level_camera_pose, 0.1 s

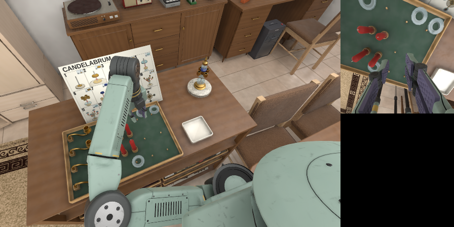R -122 576 369, 0 100 0, 72 0 70, 31. Base. Camera 763, 1 83 55, 100 -2 0
R470644342500600500572500570031 B500500500

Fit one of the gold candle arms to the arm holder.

R463646336500600500559500581027
